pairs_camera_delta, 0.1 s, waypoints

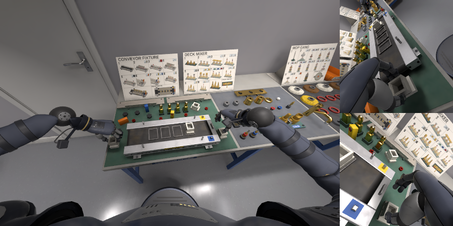R 271 64 598, 0 64 77, -18 -76 63, 53, tips 15 13 124, 24 81 126, 6 81 125, -10 40 66, -21 39 60. L -285 134 566, -1 64 77, -98 14 -12, 33, tips 15 -23 124, 24 -71 125, 6 -71 125, -9 -40 59, -21 -39 54. Base. Head 0 50. Camera 603, 0 -64 -77

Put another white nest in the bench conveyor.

R: position x=+30 y=+20 z=+26 rotation rx=+0.0 ry=+0.0 rz=-0.7 grip=+1 thumb thumb_x=+0 thumb_y=+0 thumb_z=+0 index index_x=+0 index_y=+0 index_z=+0 middle middle_x=+0 middle_y=+0 middle_z=+0 ring ring_x=+0 ring_y=+0 ring_z=+0 little little_x=+0 little_y=+0 little_z=-1 | L: position x=+49 y=-24 z=-11 rotation rx=-0.2 ry=+0.1 rz=+0.0 grip=-15 thumb thumb_x=+1 thumb_y=-17 thumb_z=-4 index index_x=-1 index_y=+9 index_z=-2 middle middle_x=+0 middle_y=+8 middle_z=-2 ring ring_x=+0 ring_y=-1 ring_z=-2 little little_x=+0 little_y=+0 little_z=-1 | base forward=+0 left=+0 turn_left=+0.0 | head pan=-0.4 tilt=-0.1
